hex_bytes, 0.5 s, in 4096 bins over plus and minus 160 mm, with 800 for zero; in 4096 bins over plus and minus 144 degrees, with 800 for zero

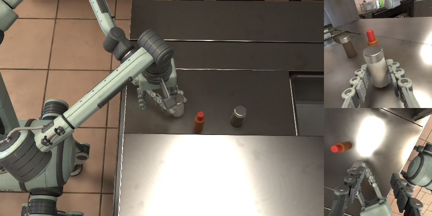R -14 1025 519, 0 100 0, -99 0 -15, 54. L 32 1135 570, 69 30 -66, -69 0 -73, 35. Camera 1182, 0 90 44, 100 0 0

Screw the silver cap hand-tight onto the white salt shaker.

8278277ED80280080088F98A317AFB7D17FF80AC84
